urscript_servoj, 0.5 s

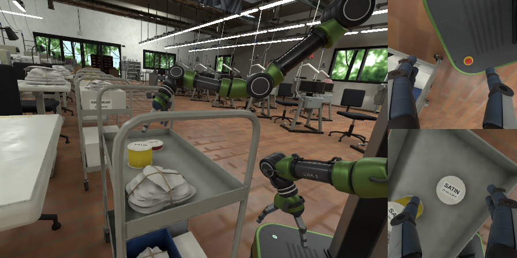R joints -6 37 61 36 -74 98, 749 -101 718, 26 -4 -97, -17 -98 0, 126, tips 0 -74 146, 12 72 147, -12 72 147. L joints -50 -11 82 14 -107 21, 197 43 454, 1 -1 -100, -88 48 -1, 126, tips 0 75 145, 12 -74 147, -12 -74 147. Torso joints 462. Camera 406 634 953, 21 -94 -28, -97 -24 8
servoj([-0.0992, 0.6466, 1.0561, 0.6286, -1.2998, 1.7028]) # right
rq_move(0) # right
set_thumb([0.000, -0.074, 0.146]) # right
set_index([0.012, 0.072, 0.147]) # right
set_middle([-0.012, 0.072, 0.147]) # right
servoj([-0.8743, -0.1998, 1.4298, 0.2472, -1.8668, 0.3721]) # left
rq_move(0) # left
set_thumb([0.000, 0.075, 0.145]) # left
set_index([0.012, -0.074, 0.147]) # left
set_middle([-0.012, -0.074, 0.147]) # left
set_torso([0.462])

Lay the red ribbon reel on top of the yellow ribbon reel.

servoj([-0.1155, 0.7078, 0.7372, 0.6789, -1.0918, 1.5533]) # right
rq_move(21) # right
set_thumb([0.000, -0.067, 0.146]) # right
set_index([0.012, 0.067, 0.147]) # right
set_middle([-0.012, 0.067, 0.147]) # right
servoj([-0.8746, -0.1990, 1.4282, 0.2472, -1.8661, 0.3721]) # left
